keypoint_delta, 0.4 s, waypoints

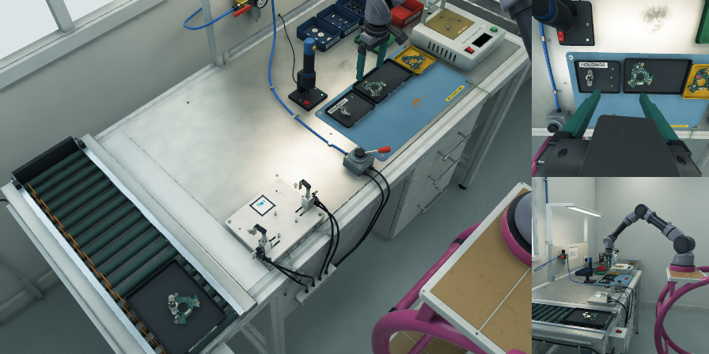R 257 978 1095, 0 100 -1, 78 1 63, 73. Camera 1923, -4 81 59, 100 5 0

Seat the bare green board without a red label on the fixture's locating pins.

R536556547499500504502499500
